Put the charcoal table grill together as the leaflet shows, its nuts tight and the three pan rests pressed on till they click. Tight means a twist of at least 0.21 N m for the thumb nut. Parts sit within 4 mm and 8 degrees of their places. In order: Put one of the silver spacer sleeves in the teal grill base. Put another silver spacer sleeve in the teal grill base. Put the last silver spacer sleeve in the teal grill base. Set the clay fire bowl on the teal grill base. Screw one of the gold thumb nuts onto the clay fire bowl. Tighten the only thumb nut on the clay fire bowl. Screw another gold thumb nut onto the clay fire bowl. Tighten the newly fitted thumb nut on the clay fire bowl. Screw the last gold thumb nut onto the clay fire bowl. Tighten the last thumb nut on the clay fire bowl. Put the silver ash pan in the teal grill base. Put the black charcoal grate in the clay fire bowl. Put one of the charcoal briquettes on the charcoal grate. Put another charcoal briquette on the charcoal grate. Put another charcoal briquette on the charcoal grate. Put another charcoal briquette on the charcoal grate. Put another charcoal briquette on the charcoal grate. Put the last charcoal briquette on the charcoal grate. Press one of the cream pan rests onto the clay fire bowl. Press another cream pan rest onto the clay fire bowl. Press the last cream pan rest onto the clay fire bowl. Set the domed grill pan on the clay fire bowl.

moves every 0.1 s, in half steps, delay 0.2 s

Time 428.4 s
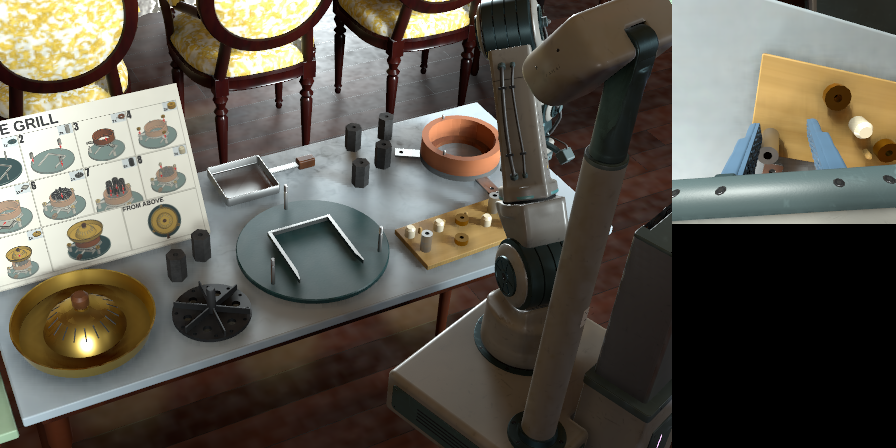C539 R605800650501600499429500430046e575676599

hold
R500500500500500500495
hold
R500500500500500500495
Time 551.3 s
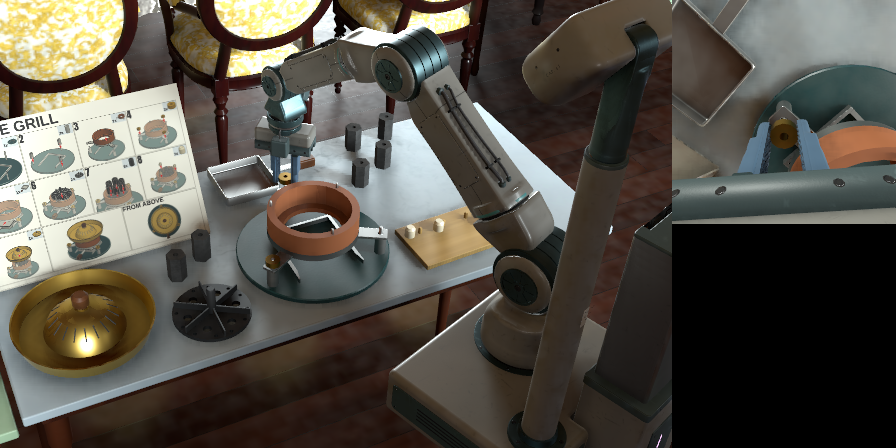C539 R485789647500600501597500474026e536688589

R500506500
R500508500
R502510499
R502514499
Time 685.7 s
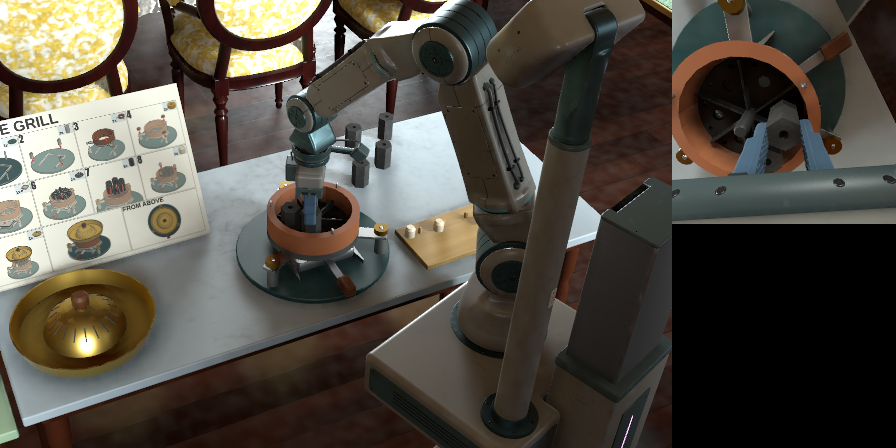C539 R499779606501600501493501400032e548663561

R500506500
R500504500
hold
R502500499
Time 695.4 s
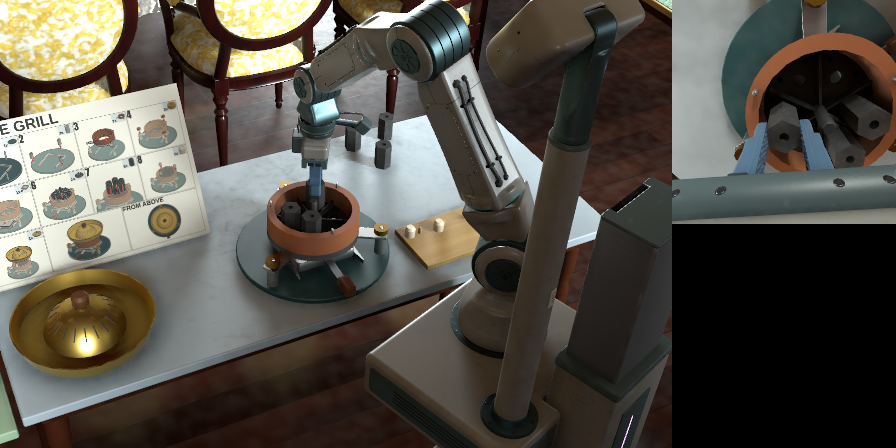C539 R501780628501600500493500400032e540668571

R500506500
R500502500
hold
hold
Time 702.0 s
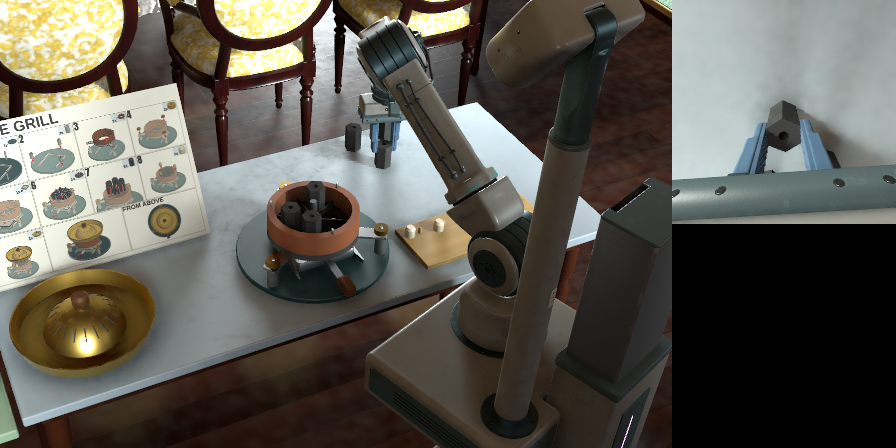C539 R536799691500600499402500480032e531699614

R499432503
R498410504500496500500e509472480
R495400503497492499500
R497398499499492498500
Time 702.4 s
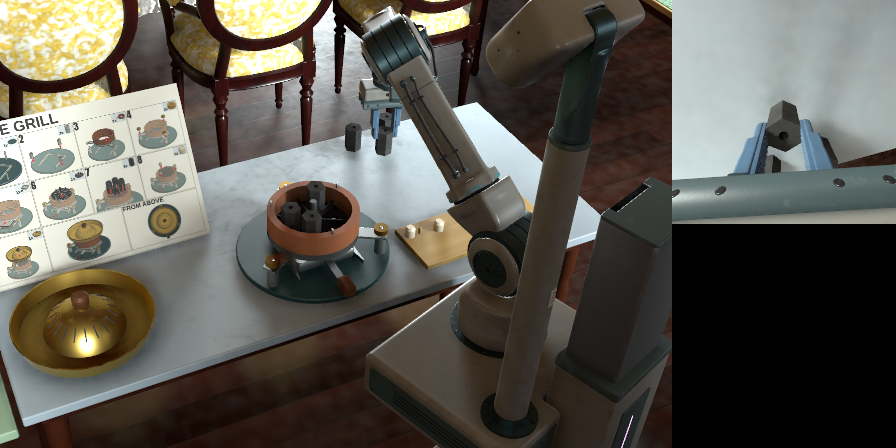C539 R536788691500600499402500480032e532695611

R499404491500492500500
R490426466500490500500
R477450437500490500500
R467474414500492500500
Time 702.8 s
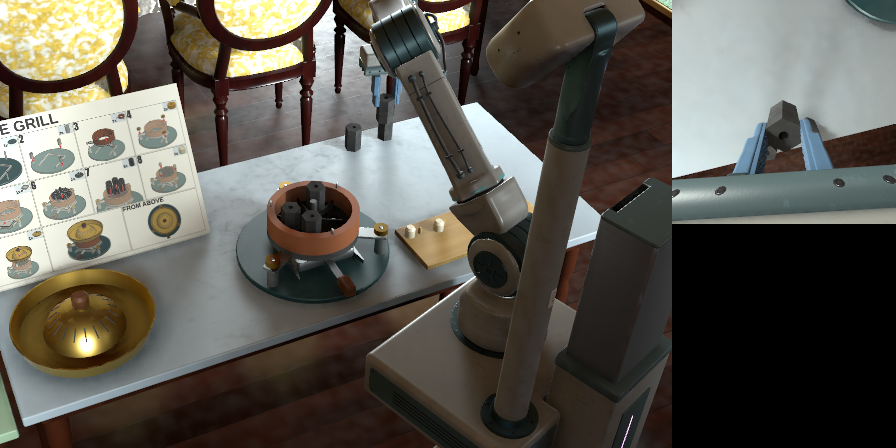C539 R536768690501600499403500474032e535688606

R465490406500492500500e499454423
R464498405497490499500
R462500403497490499500
R462500403500490500500
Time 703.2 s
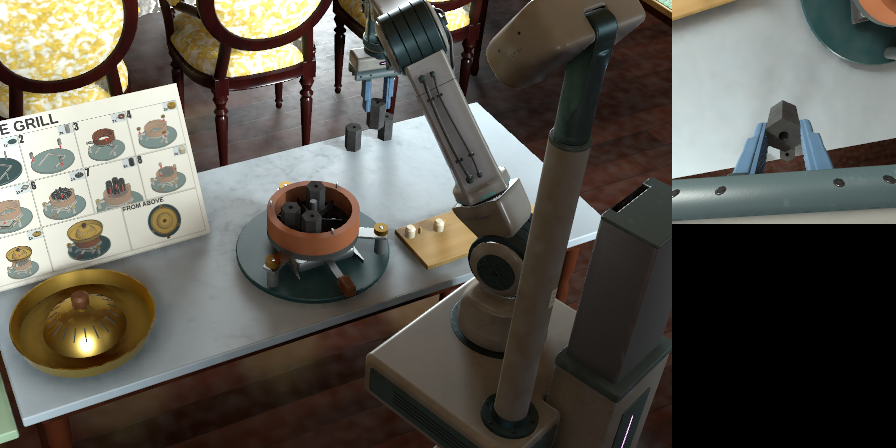C539 R529763672501600499405500468032e536677591

R464500405500492500500
R465498406500492500500
R467498407497492499500e525472439
R466500405497490499500
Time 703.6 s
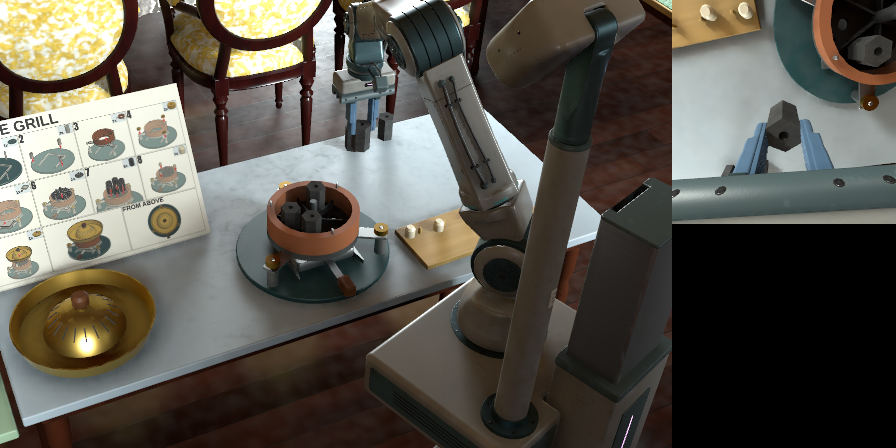C539 R521763652501600499408501462032e539669576

R464504405500492500500
R466512405500496500500
R469522413
R478544443
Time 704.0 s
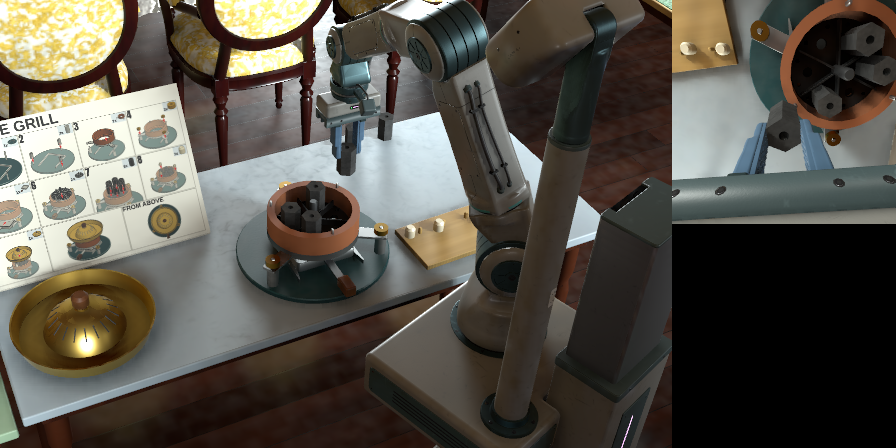C539 R514764633501600500410501456032e546664564

R490560473
R497554492
R499534498
R500514500
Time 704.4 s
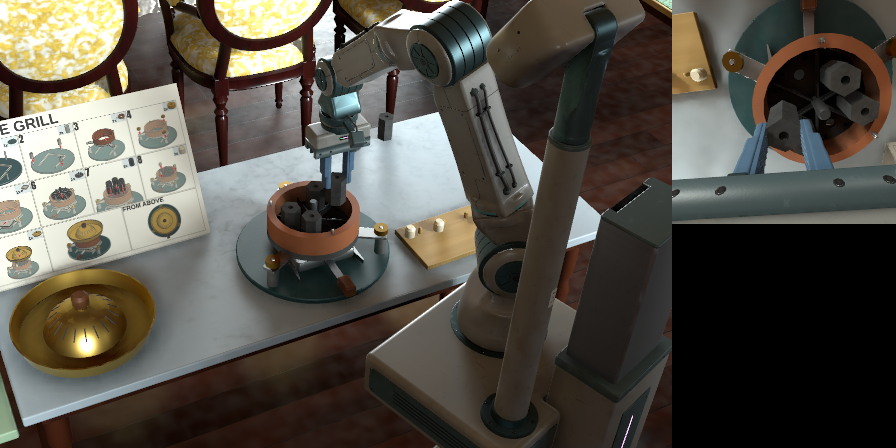C539 R510774622501600499410501456032e546663561

hold
hold
hold
R499504498
R499510498
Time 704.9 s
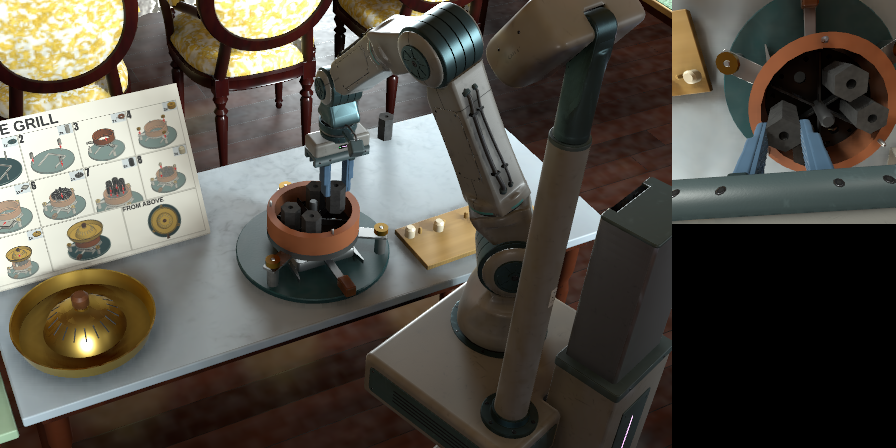C539 R510777622501600499410500456032e543664562

R499514498
R500516500
R501516502
R501514502
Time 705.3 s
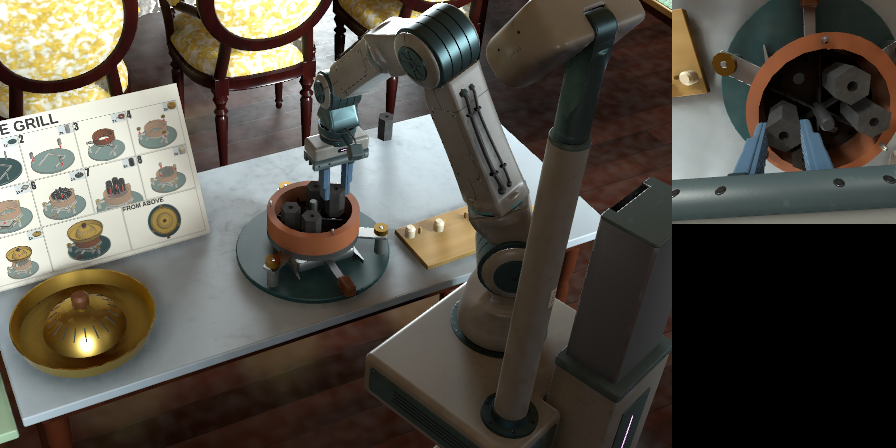C539 R510779622501600499410500456032e542665562

R500510500
R500506500
hold
hold
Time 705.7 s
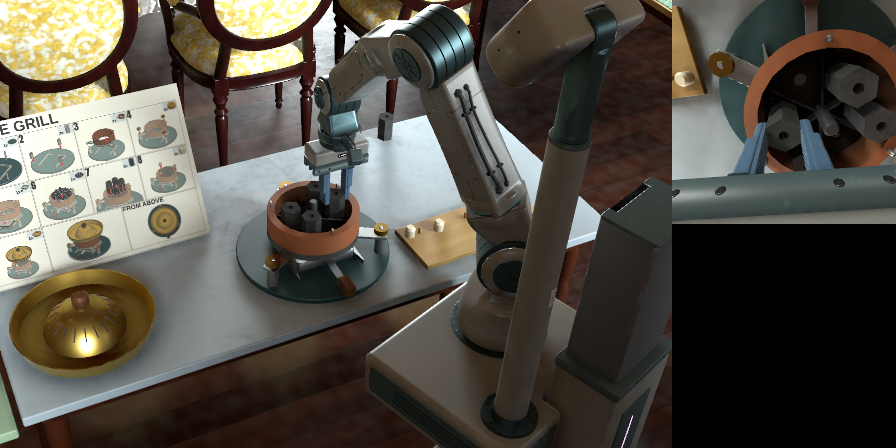C539 R510781622501600499410500456032e540666563

R502500499
hold
R500500500500500500515
R498500501500500500511
R500500500
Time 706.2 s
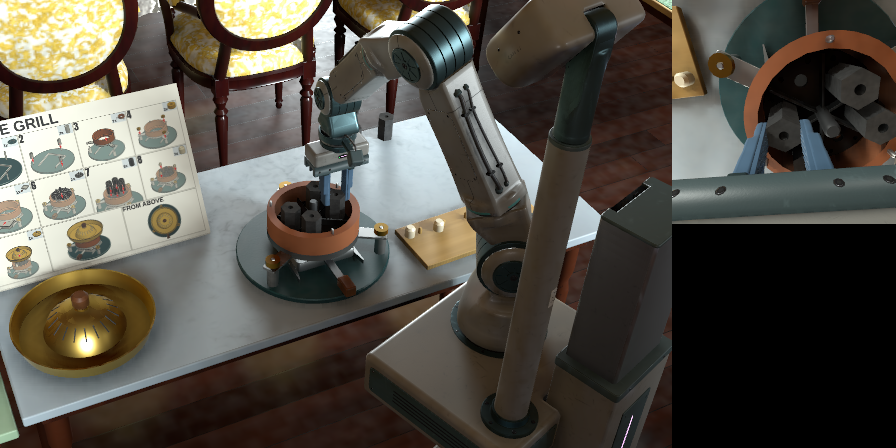C539 R510782622501600499410500456032e540666563

hold
hold
hold
R500490500
R499476503e511494488
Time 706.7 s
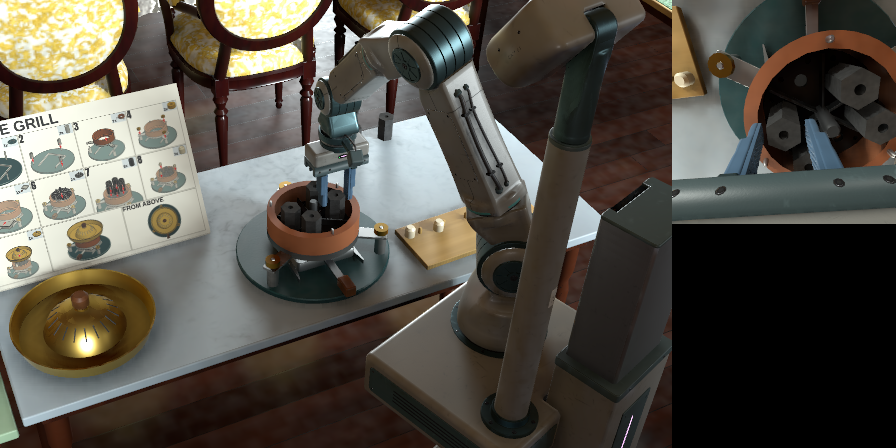C539 R510782622501600499410500456043e540666563

R498456508
R500444519
R506454551500502500500
R511478581500504500508
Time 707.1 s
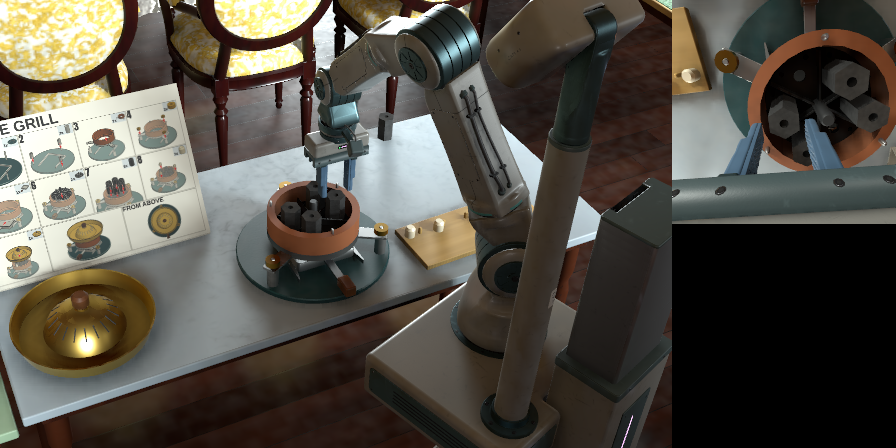C539 R509775623501600499410500456043e542665562

R511498597500506500500
R511502600500508500500
R514504600500508500500
R510506602501506502500
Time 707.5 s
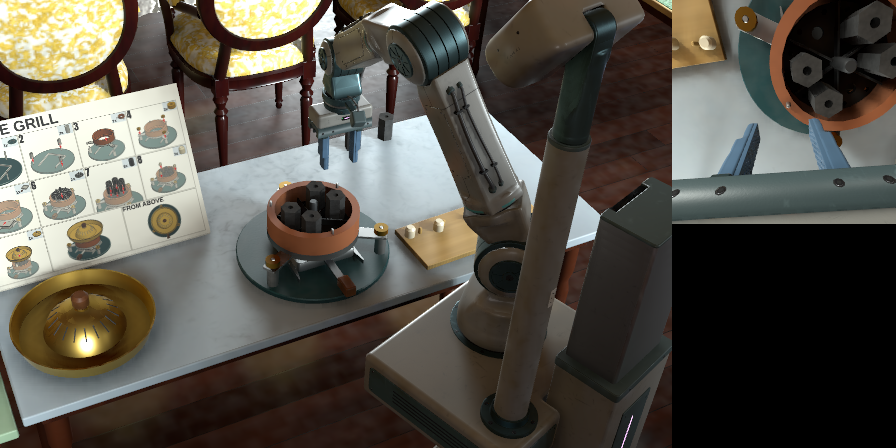C539 R512771640501600499409500459051e540667567

R512508601501506502500e464542567
R515506599503506501500
R515504599502506499500
R514500600500506500500
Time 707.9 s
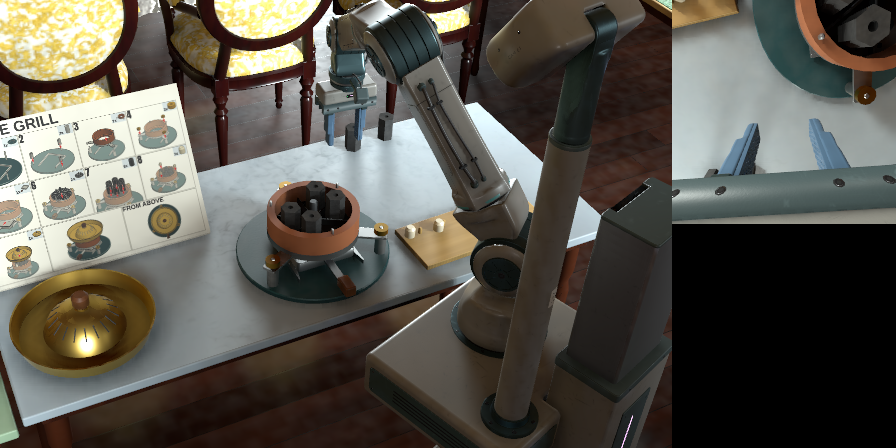C539 R514772661500600499407500464051e532675581

R512500601501506502500
R512502601501506502500
R511504600501508502500
R511510597502508499500
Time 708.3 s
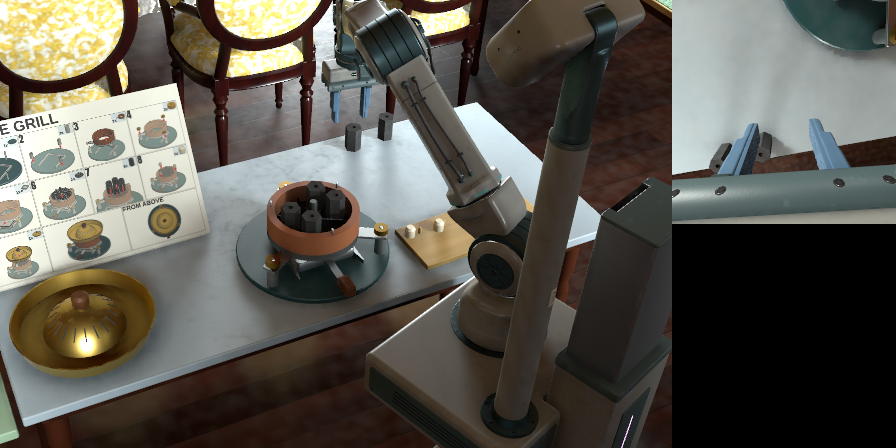C539 R517772682500600499405500468051e529685597

R508532585502506499500
R506554570501506502500
R505568549501504502500
R503566527e494546528
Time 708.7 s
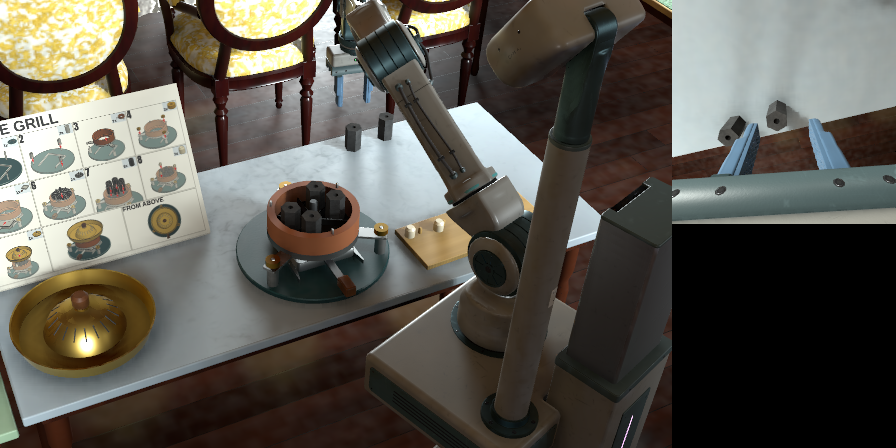C539 R519777700501600499404500472051e530699614

R500550512
R502534506
R502516503
hold
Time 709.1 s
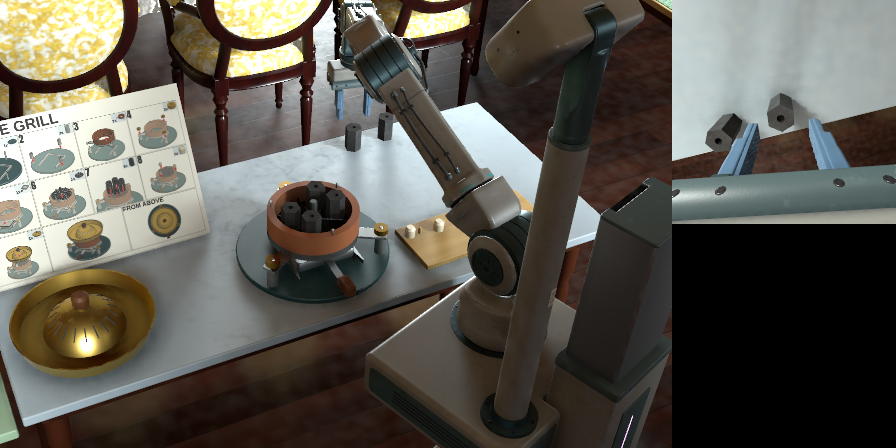C539 R520789706500600499404500474051e530709621

hold
hold
R502506499500502500500
R502512499
R502520499
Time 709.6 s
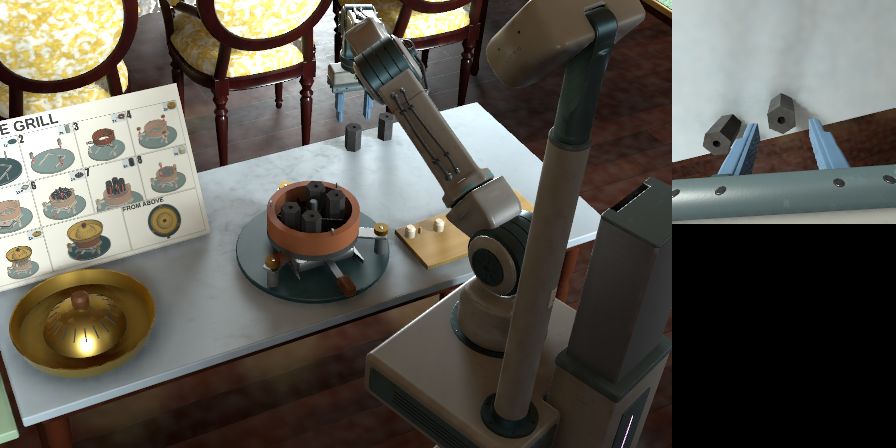C539 R520790706500600499404500474051e530710622

R503528501
R503532501
R503530501
R503522501
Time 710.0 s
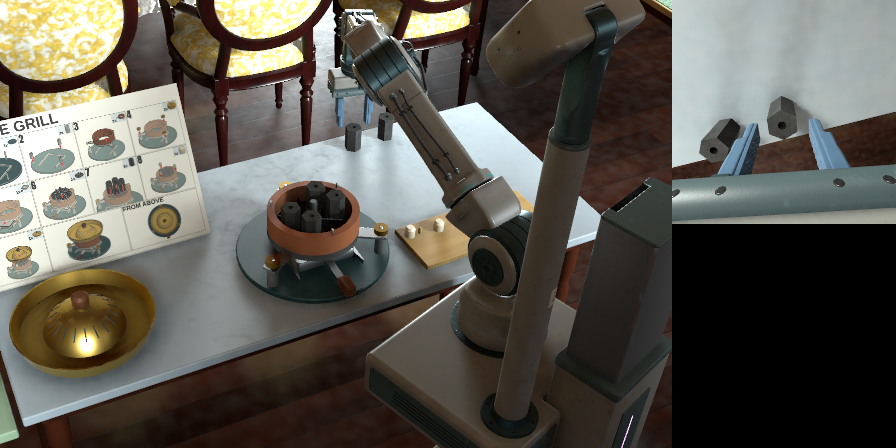C539 R520794706500600499403500474051e530711622

R503516501
hold
hold
hold
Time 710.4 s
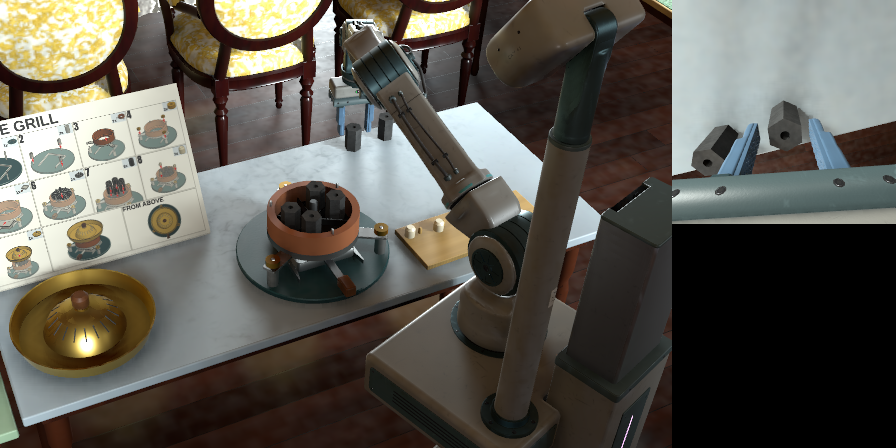C539 R521799706500600499403500474051e529713623

R500500500499500498495
hold
R500500500500500500495
hold
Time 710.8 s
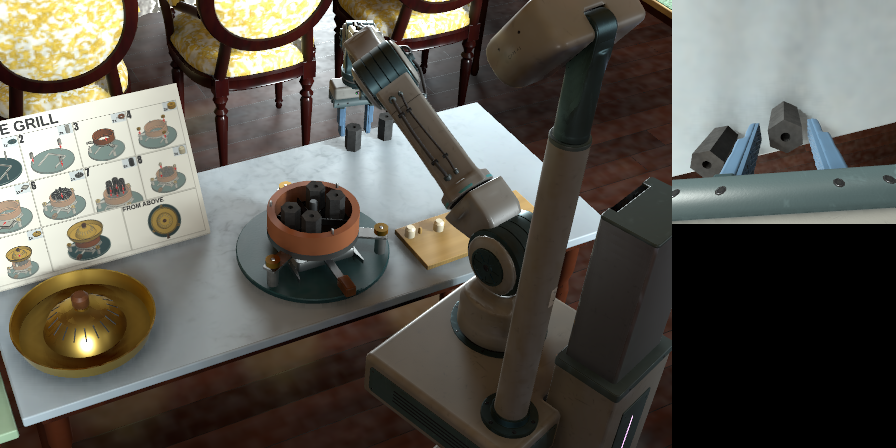C539 R521799706501600499403500474046e529714623

R500500500500500500495
hold
R500500500500500500495
hold
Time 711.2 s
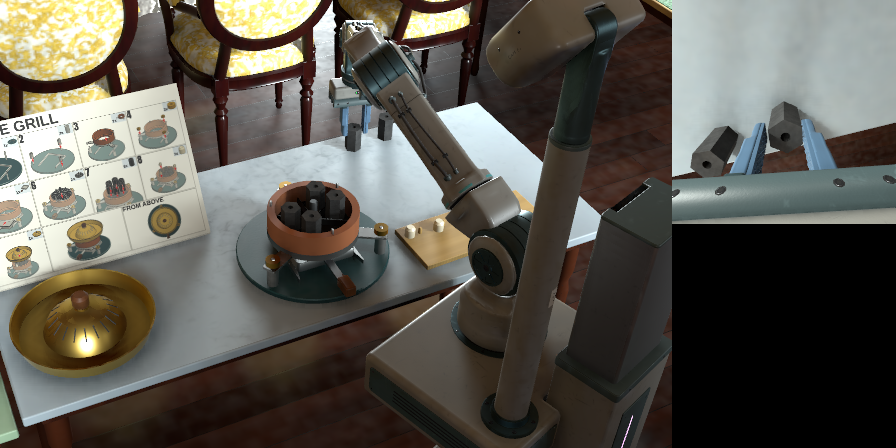C539 R521799706501600499403500474036e529714623

R500498500500500500495
hold
R500500500
hold
hold
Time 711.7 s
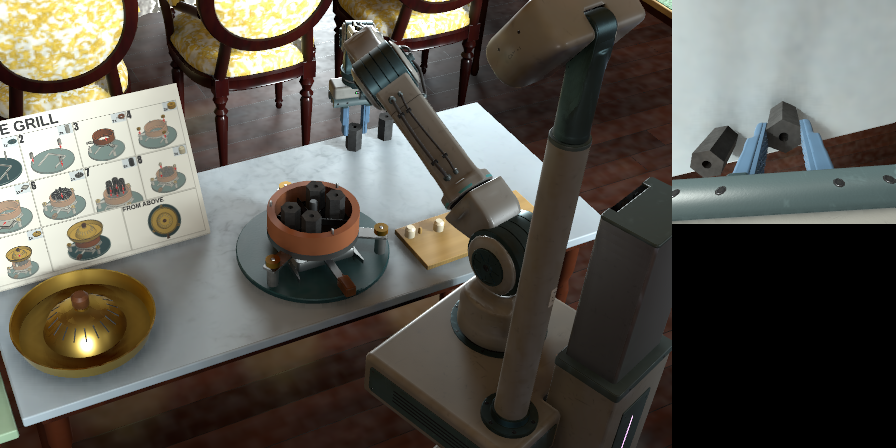C539 R521800706501600499403500475032e529714623

hold
R500488500
R502474499
R501448497
R501428497
R500408500500508500500
